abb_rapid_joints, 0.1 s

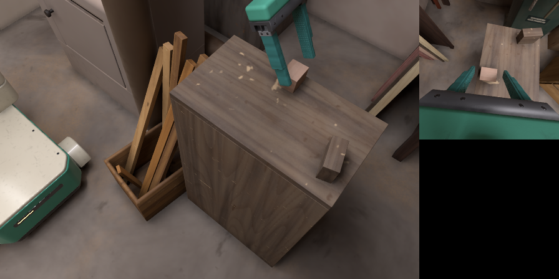R joints -26 75 -108 54 55 -66 94, 638 569 726, 50 1 -87, 3 -100 0, 84. Camera 806 92 1248, -32 38 -87, 77 64 0
MoveAbsJ [-26.2,74.9,-107.8,53.6,55.2,-65.7,94.5], vmax, fine, tool0;
g_MoveTo 83.6;

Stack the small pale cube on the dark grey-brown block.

MoveAbsJ [-27.1,73.1,-107.6,51.1,54.2,-64.2,94.1], vmax, fine, tool0;
